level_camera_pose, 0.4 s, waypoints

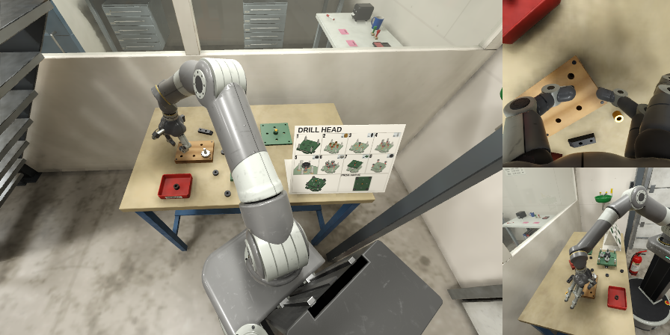R -354 737 636, -12 99 -9, -83 -5 56, 32, tips 0 -29 158, 30 123 159, 0 26 161, -30 124 157. Base. Head -36 55. Camera 795, 0 82 57, 100 0 0
R411684409488599491417495556032t500500500i500500500m500500500r500500500 B500500500 E500500

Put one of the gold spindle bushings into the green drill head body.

R407689440488599491421496561032i500502498
